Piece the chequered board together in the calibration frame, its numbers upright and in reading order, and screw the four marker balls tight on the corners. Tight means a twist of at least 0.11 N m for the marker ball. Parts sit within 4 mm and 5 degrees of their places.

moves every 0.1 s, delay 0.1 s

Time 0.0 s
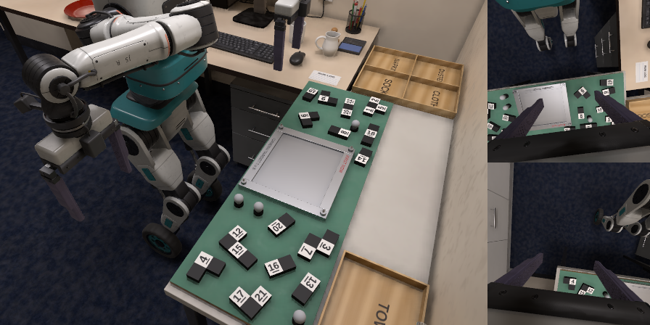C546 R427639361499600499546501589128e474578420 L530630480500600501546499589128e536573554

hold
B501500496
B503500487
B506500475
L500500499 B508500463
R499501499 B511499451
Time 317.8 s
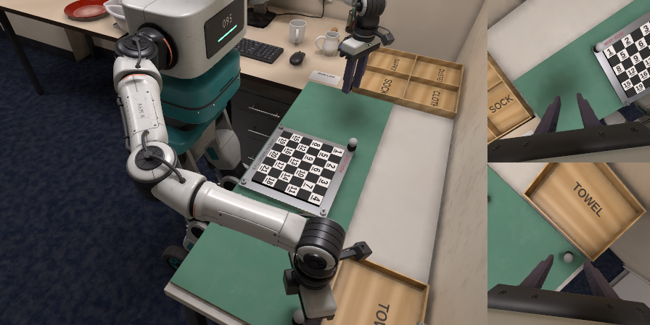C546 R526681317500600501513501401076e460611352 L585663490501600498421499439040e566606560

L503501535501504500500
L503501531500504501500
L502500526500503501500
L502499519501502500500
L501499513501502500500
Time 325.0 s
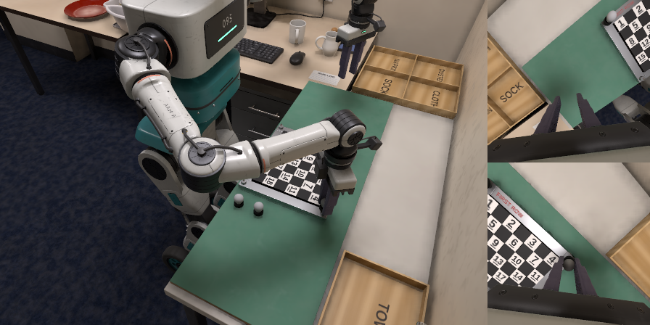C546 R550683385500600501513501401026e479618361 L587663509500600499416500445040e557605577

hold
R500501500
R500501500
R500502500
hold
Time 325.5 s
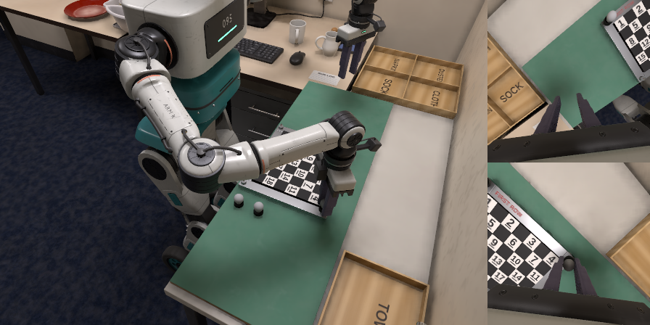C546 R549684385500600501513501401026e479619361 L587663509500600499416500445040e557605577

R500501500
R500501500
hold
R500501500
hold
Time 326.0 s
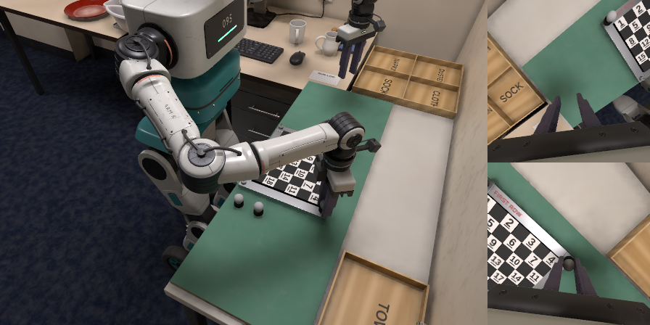C546 R549685385500600501513501401026e479619361 L587663509500600499416500445040e557605577

R500501499
R500500500
hold
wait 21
R500500499500503500500
R500500499500509500500
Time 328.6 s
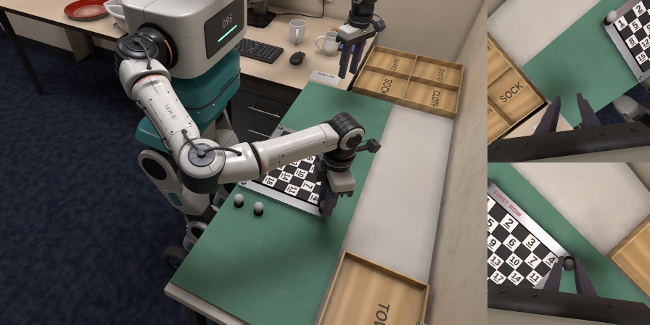C546 R549685385500600501513501401026e479619361 L587663509500600499416500445040e557605577

R500500499500514500500
R500500500500515500500
R500500500500515500500
R500500500500515500500
R500500500500515500500
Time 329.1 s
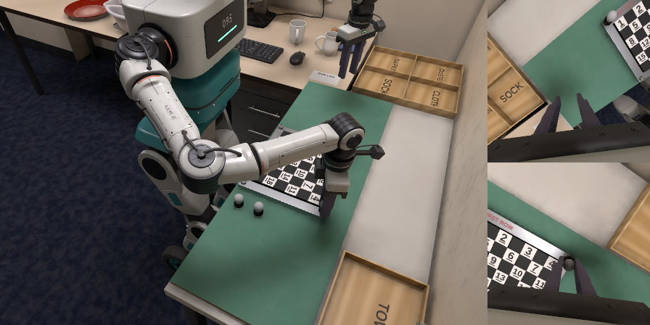C546 R549685385501600501484501401026e479620362 L587663509500600499416500445040e557605577

R500500500500515500500
R500500500500515500500
R500500500500515500500
R500500500500515500500
R500500500500515500500
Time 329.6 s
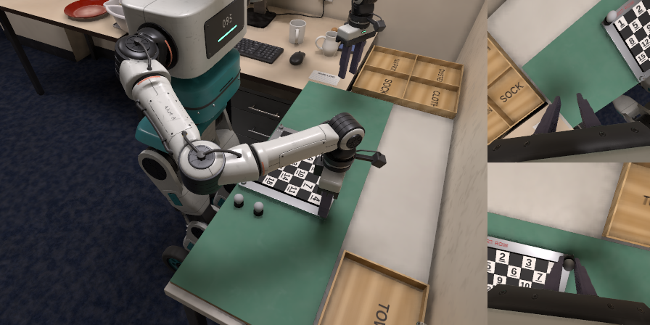C546 R550685385501600501458501409026e479620362 L587663509500600499416500445040e557605577

R500500500500515500500
R500500500500515500500
R500500500500515500500
R500500500500515500500
R500500500500515500500
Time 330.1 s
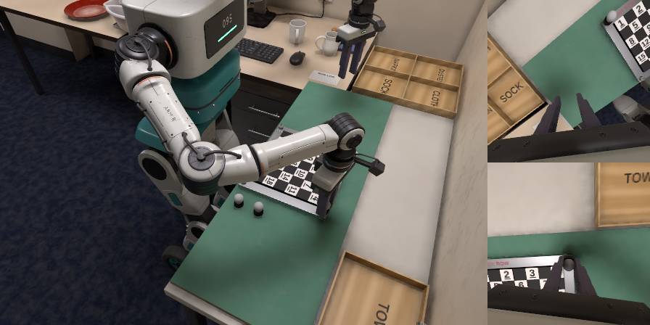C546 R550685385501600501434501425026e479621362 L587663509500600499416500445040e557605577

R500500500500515500500
R500500500500512500500
hold
hold
R500500500500502500500
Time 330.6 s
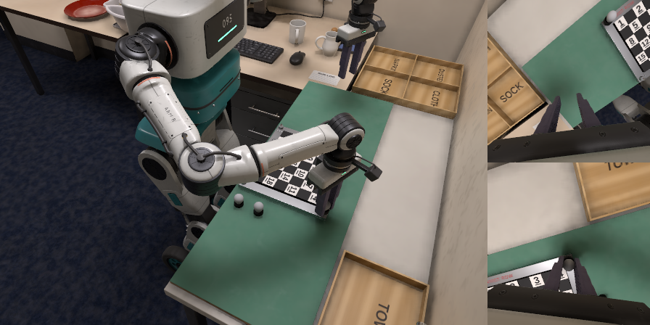C546 R550685385501600500421501439026e479622362 L587663509500600499416500445040e557605577

R500500500500512500500
R500500500500523500500
R500500500500529500500
R500500500500530500500
R500500500500530500500
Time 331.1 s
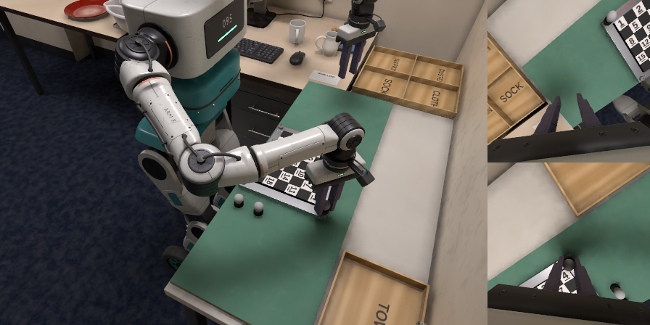C546 R550685385501600500404501471026e479623363 L587663509500600499416500445040e557605577

R500500500500530500500
R500500500500530500500
R500500500500530500500
R500500500500530500500
R500500500500530500500
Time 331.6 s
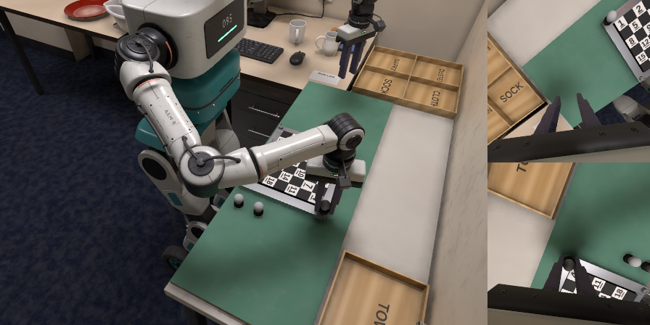C546 R551685385501600499404501528026e479625363 L587663509500600499416500445040e557605577

R500500500500530500500
R500500500500529500500
R500500500500519500500
hold
hold
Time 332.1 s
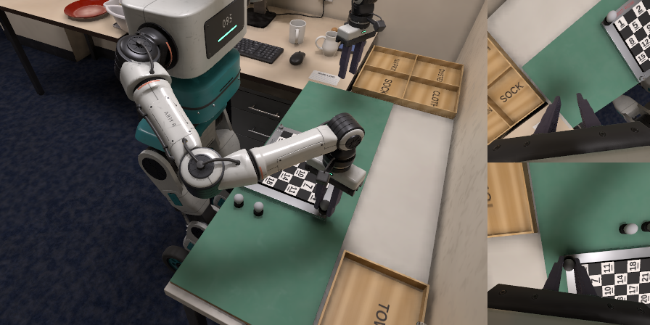C546 R551685385501600499426501568026e479627364 L587663509500600499416500445040e557605577

R500500500500500500515
hold
hold
hold
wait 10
R500500500500494500500
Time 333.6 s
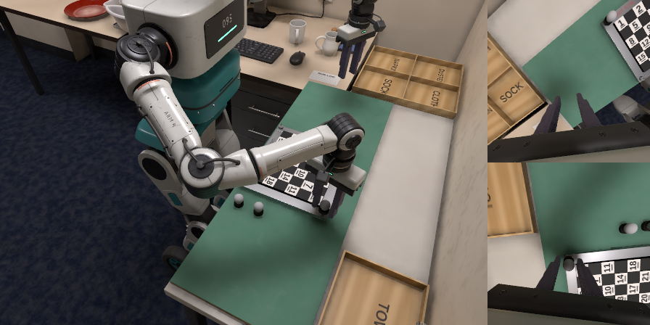C546 R551685385501600499426501568041e479627364 L587663509500600499416500445040e557605577

R500500500500482500500
R500500500500473500500
R500500500500470500500
R500500500500470500500
R500500500500470500500
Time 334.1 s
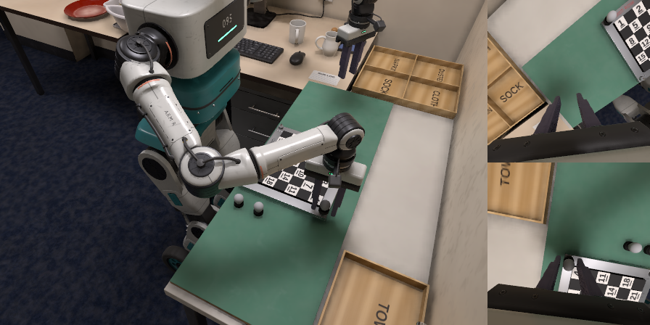C546 R551685385501600499405501532041e479625363 L587663509500600499416500445040e557605577

R500500500500470500500
R500500500500470500500
R500500500500470500500
R500500500500470500500
R500500500500470500500
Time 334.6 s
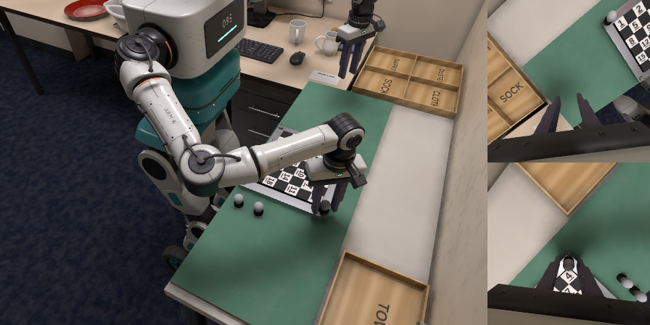C546 R550685385501600500402501481041e479623363 L587663509500600499416500445040e557605577

R501500500500470500500
R501500500500470500500
R500500500500470500500
R499500500500470500500
R500500500500470500500
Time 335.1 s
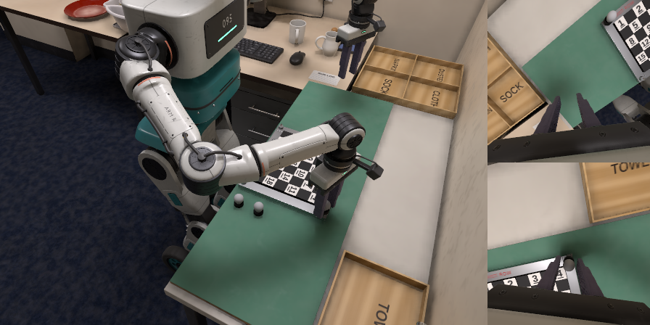C546 R550685385501600500429501430041e479621362 L587663509500600499416500445040e557605577

R500500500500470500500
R500500500500470500500
R500500500500470500500
R500500500500470500500
R500500500500470500500
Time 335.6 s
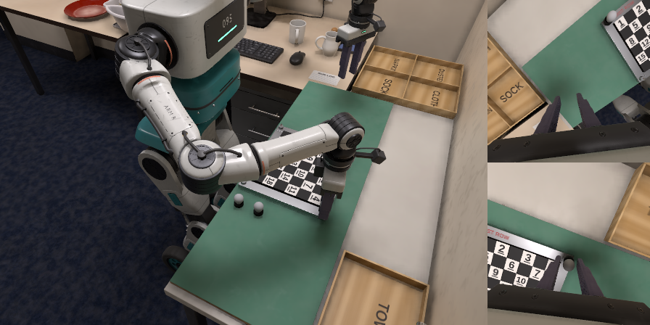C546 R549685385501600500485501401041e479620362 L587663509500600499416500445040e557605577

R500500500501470500500
R500499499501470500500
R500500499500470500500
R500500500500470500500
R500500500500470500500
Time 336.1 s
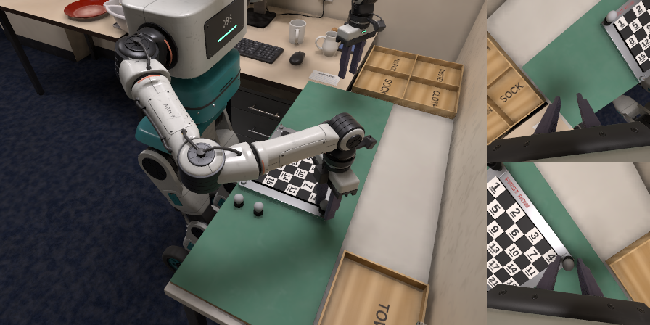C546 R549685384500600501541501409041e479618361 L587663509500600499416500445040e557605577

R500500500500470500500
R500500500500475500500
R500500500500488500500
hold
R500500500500500500500
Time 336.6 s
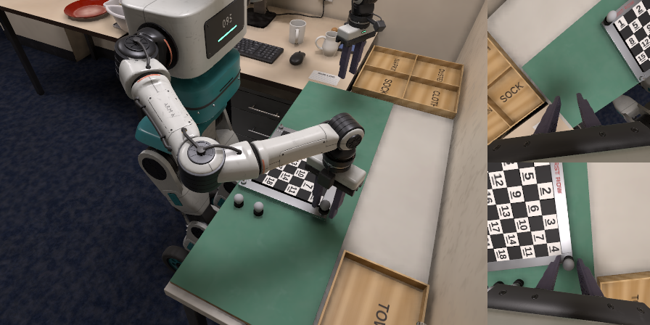C546 R549685384500600501574501432041e479617361 L587663509500600499416500445040e557605577

hold
hold
R500500501
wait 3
R500500500500500500496
hold
hold
R500500500500500500496
hold
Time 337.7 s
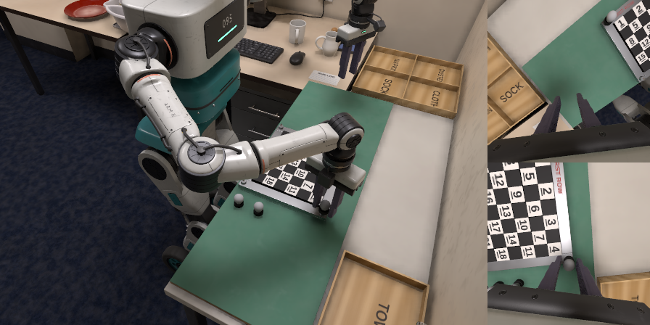C546 R549685384500600501574501432033e479617361 L587663509500600499416500445040e557605577

R500500500500500500496
hold
R500500500500500500496
hold
R500500500500500500496
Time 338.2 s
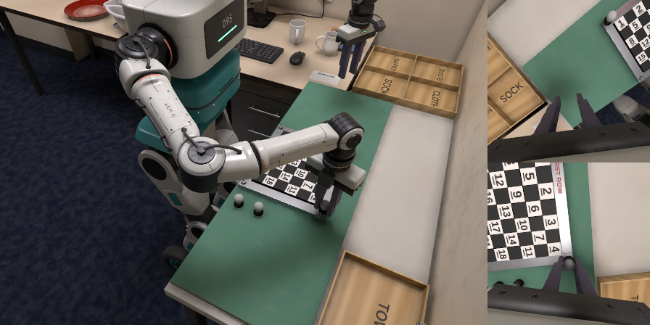C546 R549685384500600501574501432026e479617361 L587663509500600499416500445040e557605577

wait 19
R500500500500508500500
R500500500500523500500
R500500500500535500500
R500500500500538500500
R500500500500539500500
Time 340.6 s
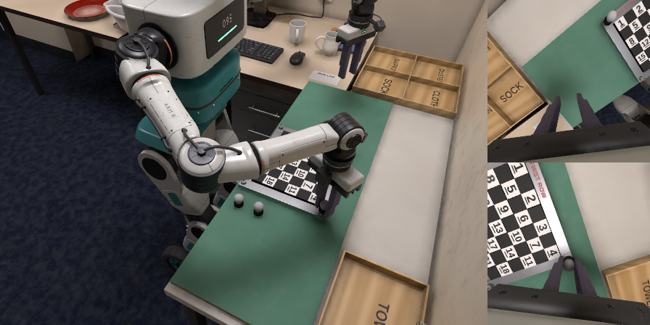C546 R549685384500600501549501413026e479618361 L587663509500600499416500445040e557605577

R500500500500539500500
R500500500500539500500
R500500500500539500500
R500500500500539500500
R500500500500539500500
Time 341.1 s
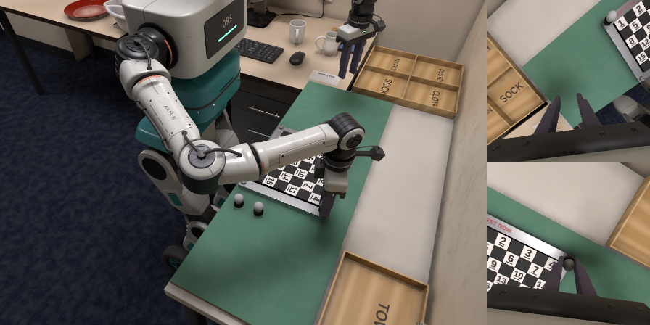C546 R550685385501600501477501403026e479620362 L587663509500600499416500445040e557605577

R500500500500539500500
R500500500500539500500
R500500500500539500500
R500500500500539500500
R500500500500538500500
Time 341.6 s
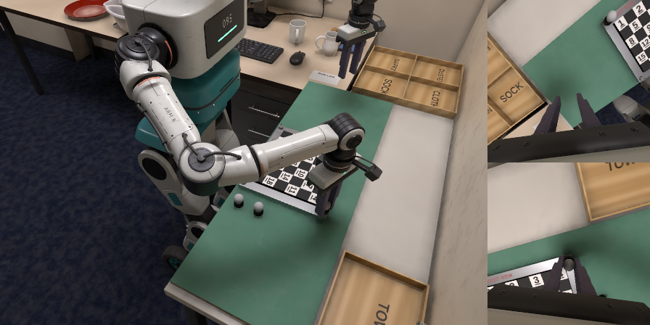C546 R550685385501600500413501451026e479623363 L587663509500600499416500445040e557605577

R500500500500538500500
R500500500500539500500
R500500500500539500500
R500500500500539500500
R500500500500539500500
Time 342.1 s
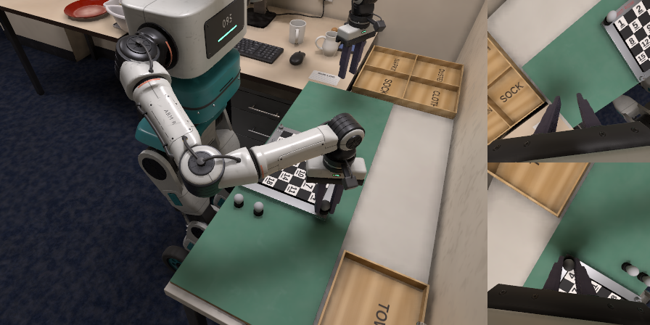C546 R551685385501600499403501523026e479625364 L587663509500600499416500445040e557605577

R500500500500539500500
R500500500500531500500
R500500500500516500500
hold
hold
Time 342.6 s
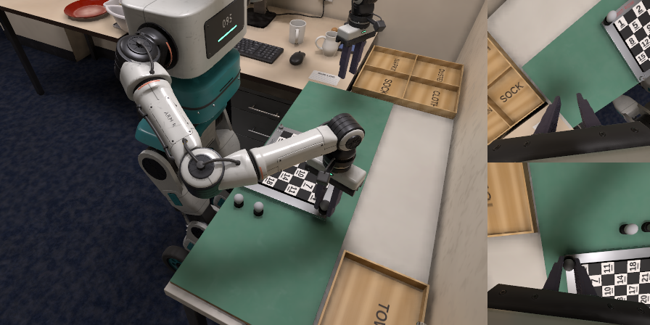C546 R551685385500600499427501568026e479627364 L587663509500600499416500445040e557605577

R500500500500500500515
hold
hold
hold
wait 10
R500500500500494500500
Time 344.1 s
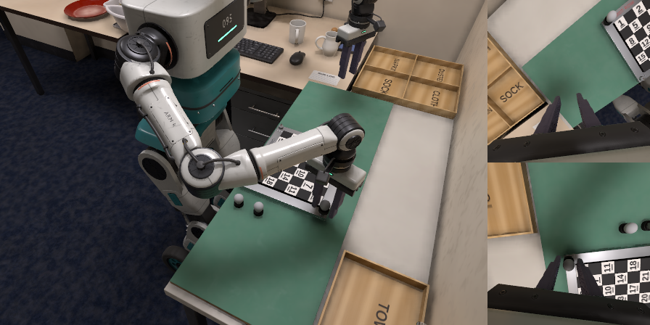C546 R551685385500600499427501568041e479627364 L587663509500600499416500445040e557605577

R500500500500482500500
R500500500500473500500
R500500500500470500500
R500500500500470500500
R500500500500470500500
